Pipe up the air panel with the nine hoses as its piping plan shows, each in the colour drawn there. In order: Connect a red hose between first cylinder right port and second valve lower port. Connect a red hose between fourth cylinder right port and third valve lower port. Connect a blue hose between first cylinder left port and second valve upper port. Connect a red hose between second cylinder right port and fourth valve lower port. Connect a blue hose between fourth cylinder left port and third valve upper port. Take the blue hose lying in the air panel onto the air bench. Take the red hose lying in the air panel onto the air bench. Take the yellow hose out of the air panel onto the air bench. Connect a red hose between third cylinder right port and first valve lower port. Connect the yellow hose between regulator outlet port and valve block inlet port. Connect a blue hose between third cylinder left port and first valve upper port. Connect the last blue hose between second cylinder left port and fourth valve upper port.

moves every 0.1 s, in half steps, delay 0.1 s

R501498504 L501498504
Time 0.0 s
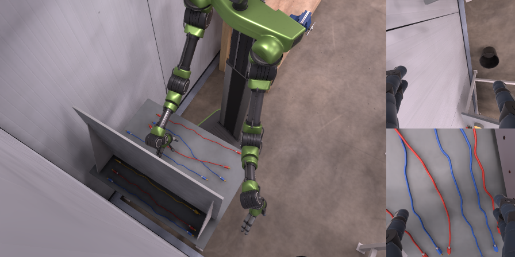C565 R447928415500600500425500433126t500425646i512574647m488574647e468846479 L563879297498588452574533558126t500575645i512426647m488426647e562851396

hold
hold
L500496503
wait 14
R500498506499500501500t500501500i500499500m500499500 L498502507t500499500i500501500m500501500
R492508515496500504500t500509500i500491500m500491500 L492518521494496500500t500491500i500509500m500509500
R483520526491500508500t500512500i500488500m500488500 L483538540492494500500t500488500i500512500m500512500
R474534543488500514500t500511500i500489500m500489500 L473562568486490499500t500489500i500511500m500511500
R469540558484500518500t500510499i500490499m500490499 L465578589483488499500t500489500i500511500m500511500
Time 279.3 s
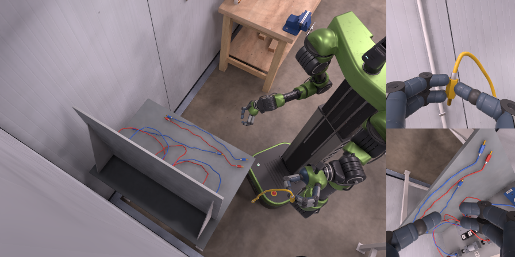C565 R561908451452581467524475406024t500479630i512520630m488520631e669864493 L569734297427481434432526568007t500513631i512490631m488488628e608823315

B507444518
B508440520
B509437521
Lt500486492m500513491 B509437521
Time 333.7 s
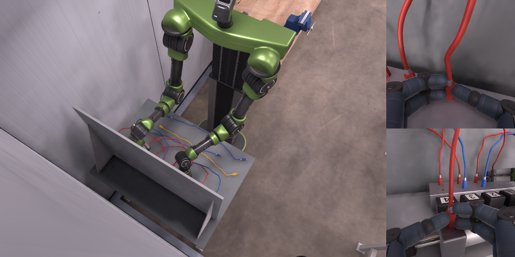C565 R413903400516596475587475459004t500490627i512511630m488511632e459872478 L460950370455589495572533439004t500510626i512488630m488489632e543872429

R501498497t500500499i500500498m500499496 L500500500t500502501i500499499m500499497
Rt500490503i500508500m500508499 Lt500510503i500493500m500492499
R502496499t500488503i500510500m500510499 L503498501t500511504i500492501m500491500
R502492504t500488504i500510501m500510500 L505494502t500511504i500492501m500492501
R502486508t500495501i500504500m500505500 L509486505t500505501i500496500m500496500
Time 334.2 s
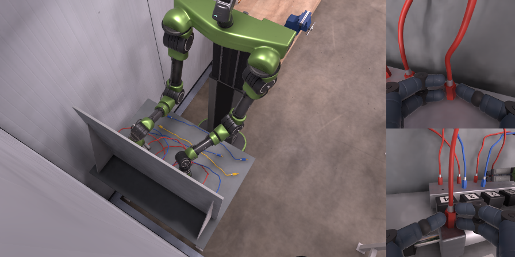C565 R413903399516596475587475459017t500483628i512516630m488516630e459872478 L460950370455589495572533438017t500517628i512483630m488483630e543872429

R501472515t500499500i500501500m500501500 L517474507t500501500i500499500m500499500
R502462521t500501500i500499500 L524466513501498502500
R512462534498500496500t500501500 L527466518504492504500
R525468550496498493500 L528470526508484507500
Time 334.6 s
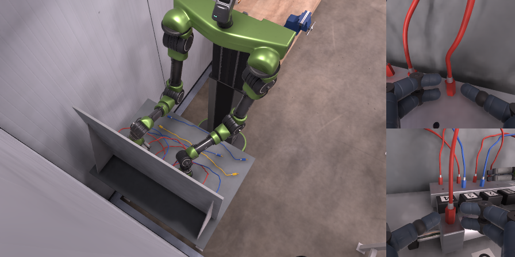C565 R413899401516596475587474459026t500478630i512520630m488521630e459872479 L462946371454589494572533439025t500522630i512480631m488480631e547874432

R537476571495498489500 L529466532511474513500
R546480589494498487500 L533456540512464516500
R550490602494500487500 L538442541512458519500
R550498607495504489500 L542432544512456519500
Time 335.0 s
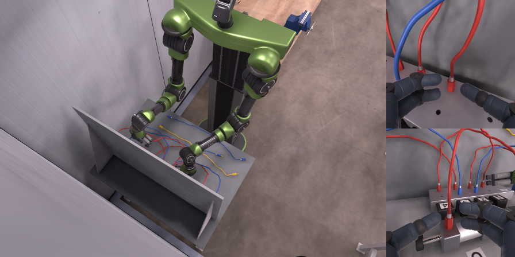C565 R419895412522594472586469460025t500478630i512520631m488520630e464875489 L467940376449586492578541452025t500522630i512480631m488480631e555875437

R544508599496514491500 L547424541512454519500
R539514588497526495500 L551418540509452518500
R534520579500534496500 L556416537508452516500
R530524574501538497500 L562418536506452513500
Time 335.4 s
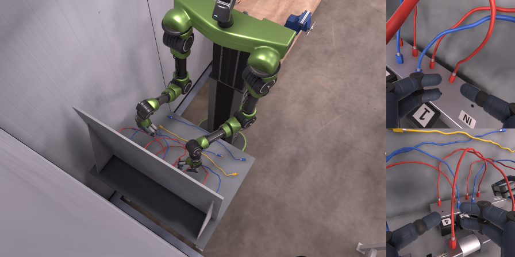C565 R425896428523592468581464454025t500478630i512520631m488520630e472876503 L474928382444581483582552475025t500522630i512480631m488480631e565876443

R527528573499540498500 L569422535505450511500
R526532572500542500500 L576428536504450509500
R524536571500542500500 L581438538504450507500
R522538567501542502500 L587448537503450505500
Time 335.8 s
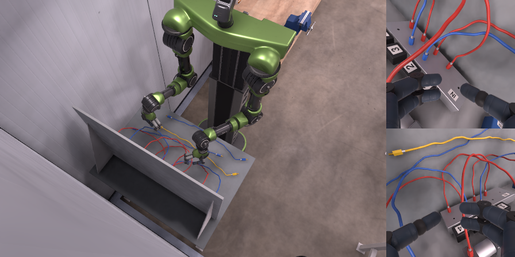C565 R429900437517592464570463439025t500478630i512520631m488520630e479875512 L483917386445579471582556497025t500522630i512480631m488480631e572876448

R521542565501542502500 L593460535502450504500
R519546562502542504500 L596470533502448504500
R518548560504542503500 L600484531503448501500
R515550557504542503500 L603496532504448498500
